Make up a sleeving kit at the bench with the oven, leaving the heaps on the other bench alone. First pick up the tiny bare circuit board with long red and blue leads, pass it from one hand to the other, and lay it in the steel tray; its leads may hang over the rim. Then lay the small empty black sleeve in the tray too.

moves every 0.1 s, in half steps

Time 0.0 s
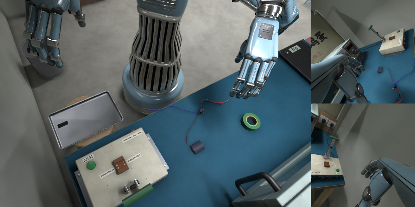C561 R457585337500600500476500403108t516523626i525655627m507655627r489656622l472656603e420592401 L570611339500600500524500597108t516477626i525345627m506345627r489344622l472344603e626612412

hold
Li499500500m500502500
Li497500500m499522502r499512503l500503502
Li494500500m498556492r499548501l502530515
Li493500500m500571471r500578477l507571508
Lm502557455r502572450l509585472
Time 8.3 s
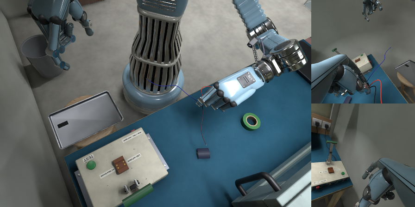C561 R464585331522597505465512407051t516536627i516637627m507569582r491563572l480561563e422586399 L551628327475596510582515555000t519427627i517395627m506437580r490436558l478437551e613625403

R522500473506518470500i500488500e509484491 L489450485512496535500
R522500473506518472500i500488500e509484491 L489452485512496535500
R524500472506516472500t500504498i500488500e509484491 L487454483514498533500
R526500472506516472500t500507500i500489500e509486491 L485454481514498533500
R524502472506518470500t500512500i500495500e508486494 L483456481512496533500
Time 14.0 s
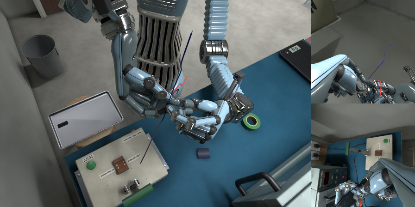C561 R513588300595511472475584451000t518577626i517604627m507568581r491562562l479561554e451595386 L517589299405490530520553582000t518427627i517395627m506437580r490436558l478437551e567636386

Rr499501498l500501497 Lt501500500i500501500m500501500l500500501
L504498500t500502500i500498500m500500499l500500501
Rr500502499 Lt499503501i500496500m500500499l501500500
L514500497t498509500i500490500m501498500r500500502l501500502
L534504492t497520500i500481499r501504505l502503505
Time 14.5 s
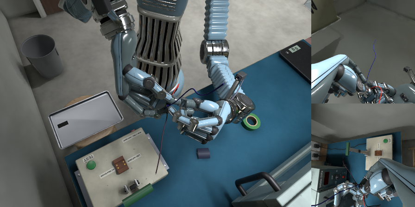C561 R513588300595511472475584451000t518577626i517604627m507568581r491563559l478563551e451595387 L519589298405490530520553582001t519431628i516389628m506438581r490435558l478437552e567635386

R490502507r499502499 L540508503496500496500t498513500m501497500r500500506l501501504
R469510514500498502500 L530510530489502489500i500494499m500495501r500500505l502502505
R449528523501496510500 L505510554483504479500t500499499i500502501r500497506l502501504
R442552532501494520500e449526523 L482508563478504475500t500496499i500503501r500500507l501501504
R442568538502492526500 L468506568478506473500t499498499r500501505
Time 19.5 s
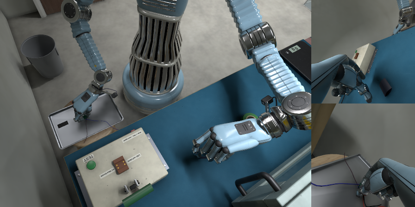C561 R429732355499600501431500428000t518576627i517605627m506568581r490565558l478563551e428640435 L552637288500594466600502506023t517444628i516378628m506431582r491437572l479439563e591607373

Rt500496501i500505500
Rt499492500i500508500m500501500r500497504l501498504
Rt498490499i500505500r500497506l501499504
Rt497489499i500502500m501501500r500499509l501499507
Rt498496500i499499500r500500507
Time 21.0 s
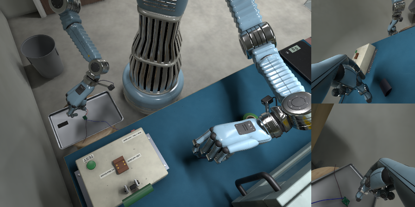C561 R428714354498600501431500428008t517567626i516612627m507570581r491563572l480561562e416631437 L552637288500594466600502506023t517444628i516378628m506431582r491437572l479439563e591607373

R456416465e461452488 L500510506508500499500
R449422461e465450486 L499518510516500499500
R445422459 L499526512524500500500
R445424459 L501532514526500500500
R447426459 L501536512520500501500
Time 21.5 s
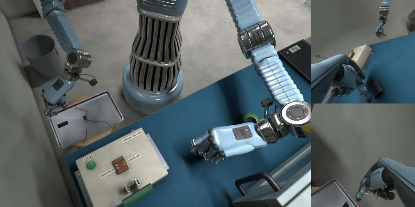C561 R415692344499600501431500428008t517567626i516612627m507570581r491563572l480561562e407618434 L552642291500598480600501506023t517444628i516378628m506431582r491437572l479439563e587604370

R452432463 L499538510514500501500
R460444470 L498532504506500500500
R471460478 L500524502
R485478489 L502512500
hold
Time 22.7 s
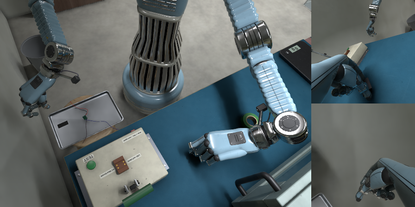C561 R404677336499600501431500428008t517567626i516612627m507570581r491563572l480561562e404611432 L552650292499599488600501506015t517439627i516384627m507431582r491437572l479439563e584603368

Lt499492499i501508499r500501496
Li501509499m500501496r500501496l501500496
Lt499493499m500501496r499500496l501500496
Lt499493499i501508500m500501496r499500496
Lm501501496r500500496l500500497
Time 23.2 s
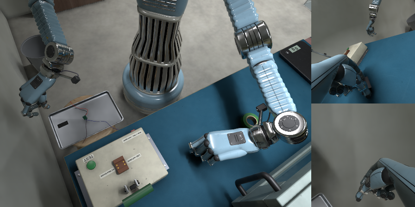C561 R404677336499600501431500428008t517567626i516612627m507570581r491563572l480561562e404611432 L552650292500599488600501506009t517434627i517387627m506431580r491438565l479439557e584603368

Lm501501496r500500496l500500497
Li501508499r500500496l500500497
Lr499500496l500499497
hold
L502502502r499499498l500499498
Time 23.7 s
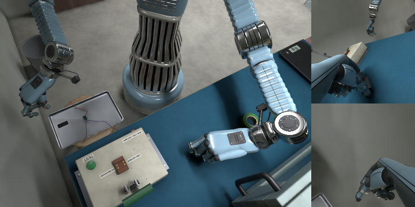C561 R404677336499600501431500428008t517567626i516612627m507570581r491563572l480561562e404611432 L552650292500599488600501506009t517434627i517387627m507431579r490438560l478438552e584603368

L502498502
L500496502r500498499
L500494500
L500492500t499496500i500505500r500498499l501500499
L500486500t499498500i500503500l501500500
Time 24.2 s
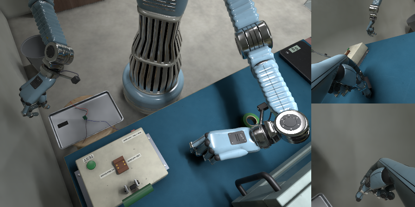C561 R404677336499600501431500428008t517567626i516612627m507570581r491563572l480561562e404611432 L552649293500599488600501506008t518434627i516387627m507431579r491436558l478438551e584603369

L500478502i500503500r499499501l501500501
L500470500i500503500
L502466500m501501496r500500502l501501502
L500460502r500500502
L500466502t499499500i501502500r500500502l501501502
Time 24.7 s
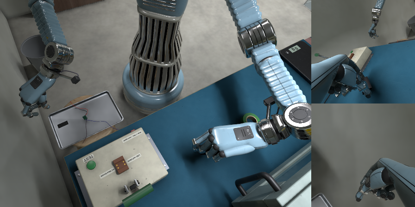C561 R404677336499600501431500428008t517567626i516612627m507570581r491563572l480561562e404611432 L552640293500599488600501506008t518434627i516387627m507432579r490436561l479438554e586601369

L500484500r500500502
Ll501500501
Lt498496499i500505499r500500501l501500501
hold
L493492508l501500500
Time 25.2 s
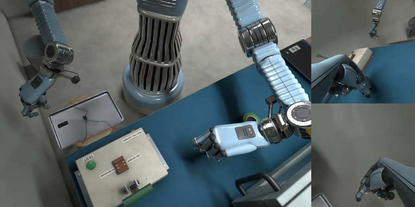C561 R404677336499600501431500428008t517567626i516612627m507570581r491563572l480561562e404611432 L552639293500599488600501506008t518434627i516387627m507432579r491436563l479439555e586600368

L481480519
L464480538500498500500m500501496r500500499l501500499
L444490560500496500500t499495499i501506499
L431502575i501507499r499500498l500499498
L427504579502496502500t499494499i501508499m501501496r499499497l500499497
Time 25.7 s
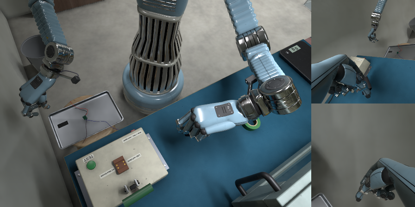C561 R404677336499600501431500428008t517567626i516612627m507570581r491563572l480561562e404611432 L540636305501599487600500508008t517434627i516387627m507432578r491436562l479438554e592614377

L427506577502496502500t499493499i501509499m501501496
L427506577t499492499i501510499r500499498
L425508577502498502500r500499498l500500499
L425508575502496502500
L424512573500496502500
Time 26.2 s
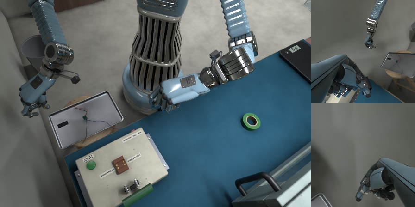C561 R404677336499600501431500428008t517567626i516612627m507570581r491563572l480561562e404611432 L517638328502599488599500513007t517433627i516388627m507432578r490435558l478438551e592627386

L426520573500496502500
L426528569t499494499i502509498l501500499
L426536565502498502500
L426544561500496502500t499495499i501508499
L427550557t499494499i501509499
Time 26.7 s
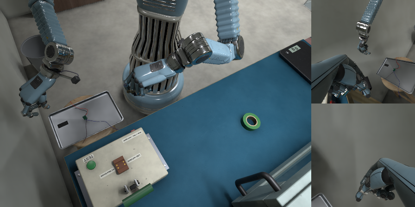C561 R404677336499600501431500428008t517567626i516612627m507570581r491563572l480561562e404611432 L497648346502599488599500516007t517433627i516388627m507432578r490435558l478438551e585637393

L431556552500498500500t499493499i501510498
L433562546500496500500t499492499
L435570542500496500500
L436576536500496502500
L438578534
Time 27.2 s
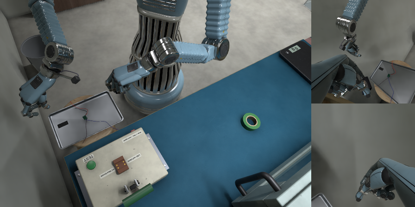C561 R404677336499600501431500428008t517567626i516612627m507570581r491563572l480561562e404611432 L478667358502599489598500520006t518433627i516388627m507432578r490435558l478438551e575647403

L442580532500496500500
L442582530t499494499i501509499
L440582532498496500500
L440582532498496500500e467510520
L442582532500496500500t499495499e478498495
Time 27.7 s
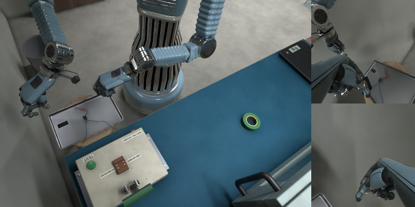C561 R404677336498600501431500428008t517567626i516612627m507570581r491563572l480561562e404611432 L461689367503599489597499523007t518433627i516388627m507432578r490435558l478438551e564652411

L444582528500496500500i501508498e475496488
L446584528498496502500e460502505
L455586523498496502500t498493499i501509498
L469588516500496500500t499492499i502510499
L485580509500496500500
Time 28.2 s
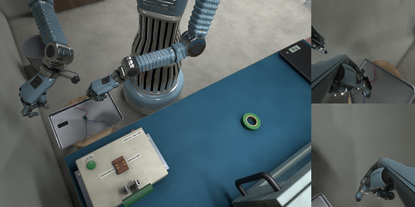C561 R404677336499600501431500428008t517567626i516612627m507570581r491563572l480561562e404611432 L448712373504599489596499527007t518433627i517388627m507432578r490435558l478438551e552652413

R500500500 L496562504
L502538500i501510498
L504516498
L504504498t499494499i501509498
Lt498496499i500506499
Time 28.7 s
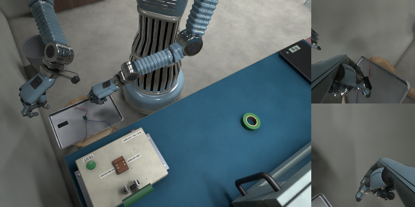C561 R404677336499600501431500428008t517567626i516612627m507570581r491563572l480561562e404611432 L448719373503599489596500527007t518433627i517388627m507432578r490435558l478438551e549652414

Lt498497499i500505499r500500501l501500501
Lr500501502
L500502498m500501496l501500502
L502516496t499496500r500500502
L504532494
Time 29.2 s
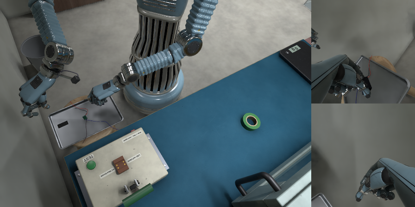C561 R404677336499600501431500428008t517567626i516612627m507570581r491563572l480561562e404611432 L449722372504599489596500527007t517433627i516387627m506432577r491436560l479438553e549652414

L504544494498498500500
L502546496i501506499m501501496
L502538500r499500499
L502526500l501500499
L500512500i501505499
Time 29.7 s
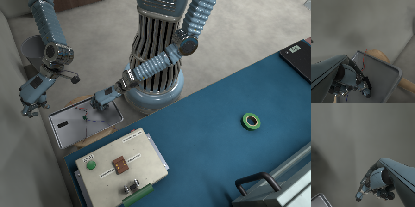C561 R404677336499600501431500428008t517567626i516612627m507570581r491563572l480561562e404611432 L449732371503599488596500528007t517434627i516388627m507433577r490436560l479438553e544650413

L500504500t499497499i501504500r500500501l501500501
Lr500501503l501501502
Li500504500
Lm500500497r500500501
Lt500499500i500501500m500500499r500499499l500499499
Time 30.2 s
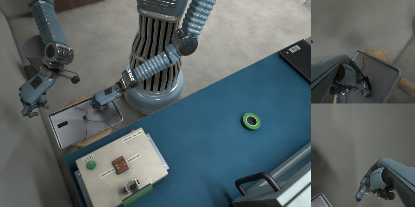C561 R404677336499600501431500428008t517567626i516612627m507570581r491563572l480561562e404611432 L449732371503599488596500528007t517434626i516388627m507432576r490436562l479439555e543650412

Lt500502500i501499500m500501500r500499498
Lt500504501i501497500m500501500
Lt499506501i500495500
Lt499511501i500487500m500500501r500502504l501501503
Li499486500m501499502r500502505l501501505
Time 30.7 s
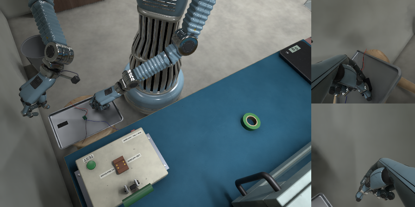C561 R404677336499600501431500428008t517567626i516612627m507570581r491563572l480561562e404611432 L449732372504599488596500528020t518442628i517378627m506433579r491437563l479439556e543650412

Li499489500m501499502r500500503l500500504
Lt498502500i499494500m501498502r500500503l500499503
Lr500500503l501500502
Lt498500500i500501501r500500506l502501504
Lt499497500i501507501m500499498r500500503l502501501
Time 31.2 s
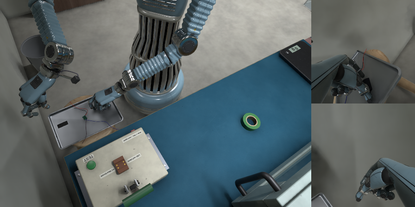C561 R404677336499600501431500428008t517567626i516612627m507570581r491563572l480561562e404611432 L449732371503599488596500528026t518444628i516371627m507432581r491437569l479439562e543650412

Lt498495500i501511501m500501496r499500497l501500497
L500498500t498495500i501511500
L502492500t499504500i499500500m500499502r500500503l500500502
L500472500i499496500m501499502r500501504l501501504
L498450502t499505500r500500503
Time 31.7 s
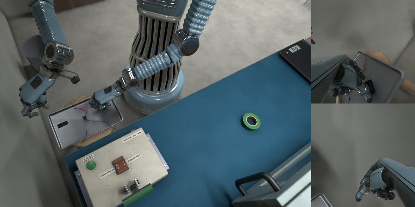C561 R404677336499600501431500428008t517567626i516612627m507570581r491563572l480561562e404611432 L449728371503599488596500528023t518444628i516377628m507432581r491438570l479440562e545651413

L500428502r500499502l501500501
L502412500
L500408500
L500412500
L500428500
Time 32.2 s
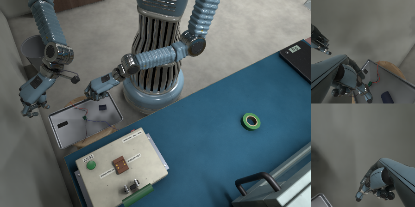C561 R404677336499600501431500428008t517567626i516612627m507570581r491563572l480561562e404611432 L449704372503599488596500529024t518445628i516376628m507432581r491437572l479440563e553653414

L500448500
L498472500
hold
hold
hold
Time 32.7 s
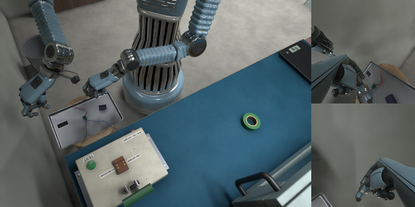C561 R404677336499600501431500428008t517567626i516612627m507570581r491563572l480561562e404611432 L449700372504599488596500528024t518445628i516376628m507432581r491437572l479440563e553652413

hold
hold
hold
hold
hold
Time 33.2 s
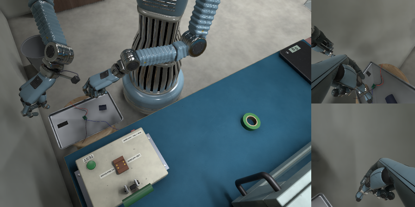C561 R404677336499600501431500428008t517567626i516612627m507570581r491563572l480561562e404611432 L449700372504599488596500528024t518445628i516376628m507432581r491437572l479440563e553652413

done
